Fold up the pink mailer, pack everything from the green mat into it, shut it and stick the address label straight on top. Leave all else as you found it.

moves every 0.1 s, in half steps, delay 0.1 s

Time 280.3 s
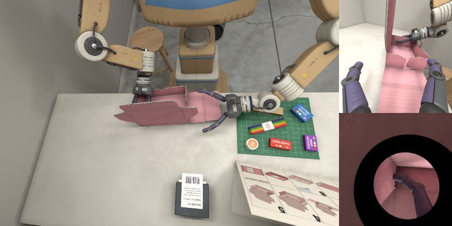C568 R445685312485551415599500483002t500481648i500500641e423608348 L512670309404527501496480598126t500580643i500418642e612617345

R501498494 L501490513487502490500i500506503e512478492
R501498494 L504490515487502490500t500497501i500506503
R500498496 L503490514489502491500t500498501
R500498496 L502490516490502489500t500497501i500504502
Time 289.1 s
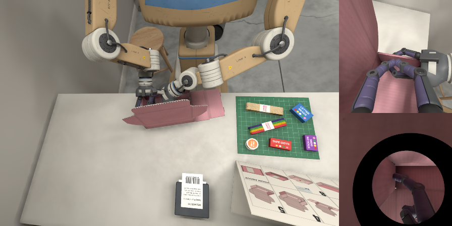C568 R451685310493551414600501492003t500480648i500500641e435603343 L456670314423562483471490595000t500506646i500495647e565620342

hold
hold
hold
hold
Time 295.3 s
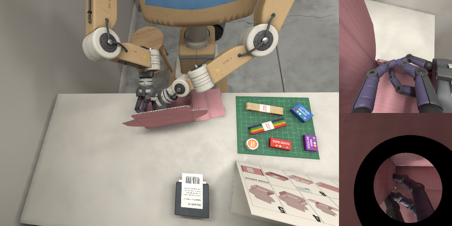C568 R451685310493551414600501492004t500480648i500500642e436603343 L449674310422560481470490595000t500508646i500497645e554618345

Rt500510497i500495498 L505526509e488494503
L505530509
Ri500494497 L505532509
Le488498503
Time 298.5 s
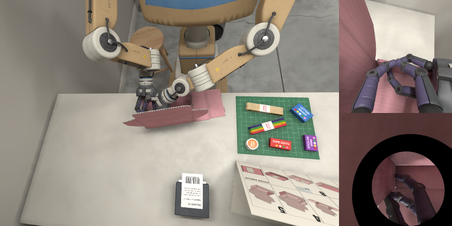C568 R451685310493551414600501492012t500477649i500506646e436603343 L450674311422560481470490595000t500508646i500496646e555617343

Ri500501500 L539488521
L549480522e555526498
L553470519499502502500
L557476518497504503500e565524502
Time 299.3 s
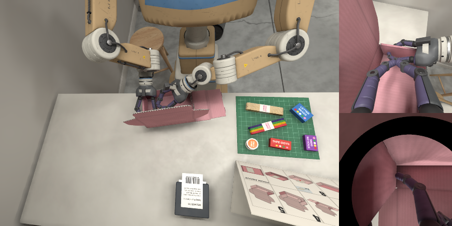C568 R451685310493551414600500492014t500477649i500507647e435603343 L470668318422560482473493596000t500507646i500496647e577625343

L562490514496504505500
L561488516495504502500e564494504
L560486517495504498500
L556484518496504494500
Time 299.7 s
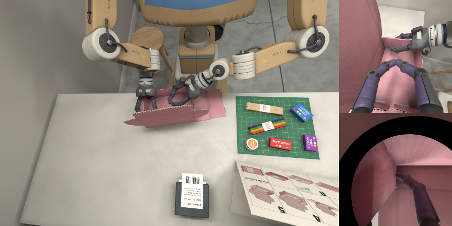C568 R451685310493551414600500492014t500477649i500508647e435603343 L482666321420558482475496597000t500507646i500496647e592626345

L552486516497504492500
L546488514498504495500
L537490510500504496500
L524494506499502497500
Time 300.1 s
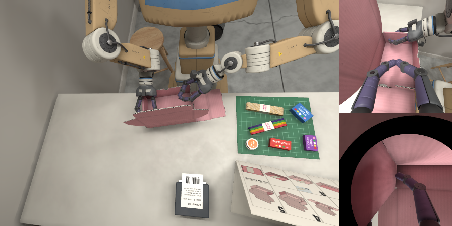C568 R451685310493551414600501492014t500477649i500508647e435603343 L493664323422560482477499597000t500507646i500496647e602623345

hold
L499498502500500500500
L497498503
R500494504t500506497i500509499 L500496504t500492497i500511495
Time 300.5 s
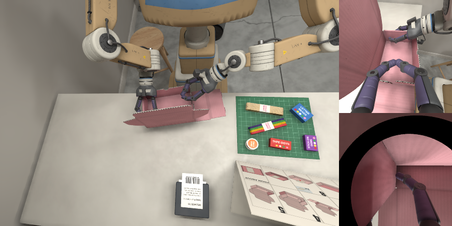C568 R451685310493551414600501492014t500477649i500508647e435603343 L494664324423561482478500597000t500507646i500496647e604622346

R498486510t500494497i500521499 L514492513496506498500t500508504i500494503
R495476515t500491498i500521500 L528484521491512496500t500543507i500458507
R493464516e426498514 L538482528486520492500t500559502i500434501
R493456516 L542482529482524490500t500551496i500441496
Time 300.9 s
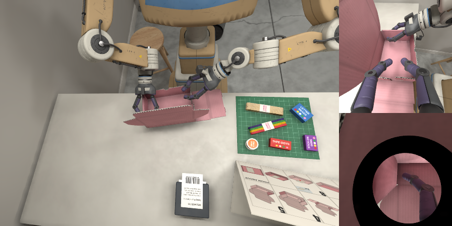C568 R451682312493552415600501492038t500472646i500526647e430604345 L498662326423562484483504598043t500534654i500474653e607621346

R495450515 L546486529479528489500t500530492
R500450515 L548488530478528490500i500486495
R503454512499498502500 L546494524478528490500
R503458508502496505500 L544498519479528489500
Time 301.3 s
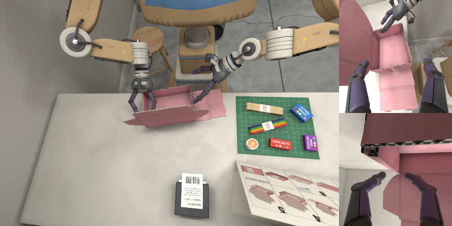C568 R449673314493552415600501492043t500470646i500530647e412605351 L508659332425565489503519598126t500575646i500427647e615616346

R501468503505496509500 L544502515481528489500t500499500
R500474500508494512500 L545504513481530489500t500499500e530470502
R503482499511494514500 L545504513479530489500
R503484499511492514500 L542504514479528489500
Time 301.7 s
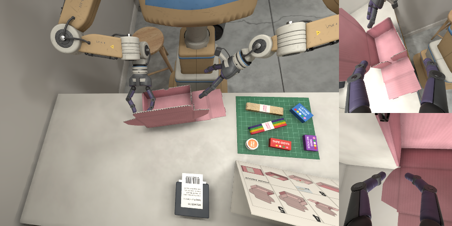C568 R449667314491555417600509495044t500470646i500530647e403607357 L517660335428569494524533591126t500574646i500426647e621611347

R503488499511492514500 L539504515481528489500
R505488498511492516500 L539504515481528489500
R505490498511492516500 L542504514479528489500
R504488500510492513500 L542504514478528490500
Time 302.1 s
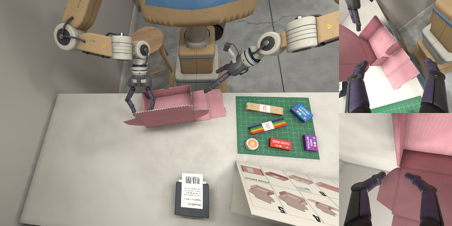C568 R450666313489562422598519501044t500469646i500530647e397615367 L525662338433574497544543579126t500574646i500426647e626607349

R504488502512490512500 L544506515478528490500
R502488501512490512500 L543508517479528489500
R500488500510490513500 L542514514479528489500
R500486500510490513500 L543522512479528489500
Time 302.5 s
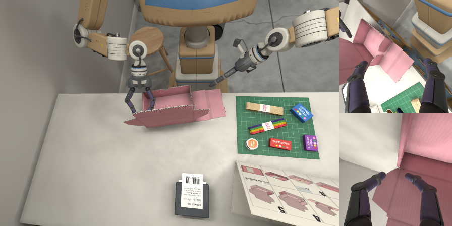C568 R450666312488568428596527509044t500469646i500530647e400630383 L534663341438578498561550561126t500574646i500426647e631604351

R502488501511490514500 L545536513481528489500
R501492503512490512500 L546546516481528489500
R504492502510490511500 L546552514478528490500
R503494503510490511500 L545554513478528490500
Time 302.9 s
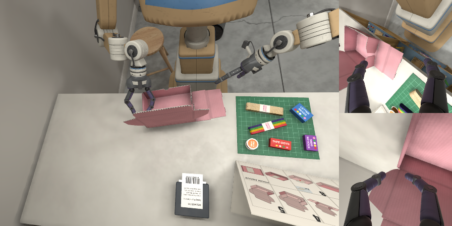C568 R450665312487573433592533519044t500469646i500530647e414643394 L543672343443582498575553540126t500574646i500426647e635604356

R503494503512488512500 L543554512479528489500
R504496502513488510500 L541552511479526489500
R504498502509492508500 L536546513482522490500
R504498502507494505500 L530536511488516493500
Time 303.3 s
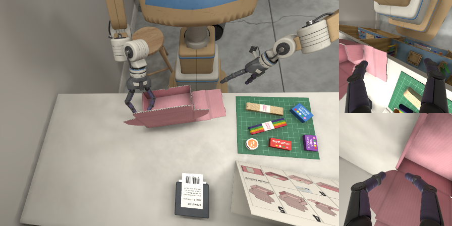C568 R451664313488578439588537530044t500469646i500530647e428648397 L552683345449586496584551516126t500574646i500426647e639606362

R499496502505496504500 L516520507493508497500
L505504502496502498500
L499498502
hold
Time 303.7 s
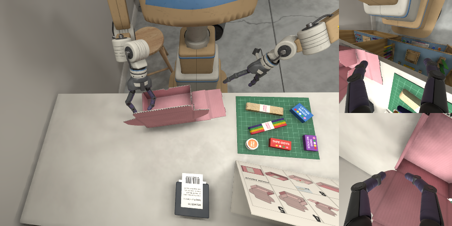C568 R451664313487580441586538533044t500469646i500530647e432649397 L555687346450587495586550509126t500574646i500426647e640606365

hold
hold
R497498501 L497496503
R496498500 L495498502
R494498499
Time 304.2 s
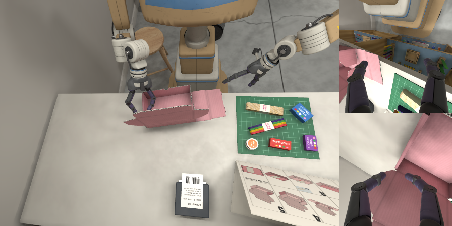C568 R451664313487580441586538533044t500469646i500530647e431649397 L555687346450587495586550510126t500574646i500426647e640606365

hold
hold
R502498505496500494500t500503500i500497500 L499498502
R505498509490500487500t500505500i500495500 L502500501
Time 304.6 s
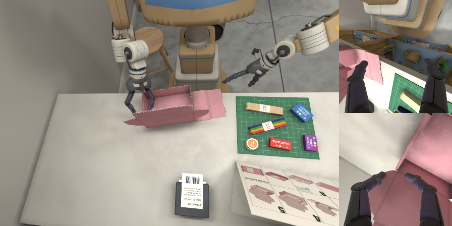C568 R451664312487580441586538532043t500470646i500530647e431649397 L555687346450587495586550510126t500574646i500426647e640607365

R503498512485500480500t500505500i500495500 L503502499
R503498512482500477500t500505500i500495500 L501504498
R503496512481498474500t500505500i500495500 L501506498
R510494513481496474500t500505500i500495500e362450512 L501508498
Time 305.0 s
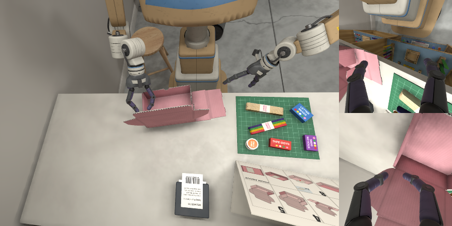C568 R452664314497574433591529529031t500476646i500524647e425649403 L555688346450587495586550510126t500574646i500426647e640607365

R514496513483496475500t500505500i500495500e331416487 L500508500
R502506516488498477500t500505500i500495500e359408484 L498504499
R495508517487500479500t500505500i500495500e419438506 L500504500499502502500
R499504517484498478500t500505500i500495500 L501506498
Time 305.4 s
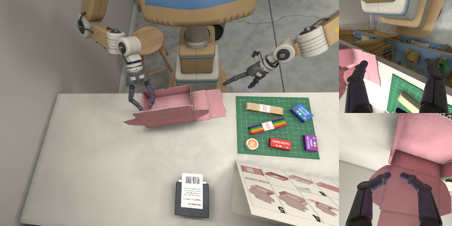C568 R454664316510566426595517527019t500483646i500518647e398635402 L555690345450587495586550510126t500574646i500426647e639608365

R504502517480498476500t500505500i500495500 L503508499
R504500515482498477500t500505500i500495500 L503508499498500499500
R506500511486494481500t500505500i500495500 L503508499
R510500507497486492500t500505500i500495500 L502510501
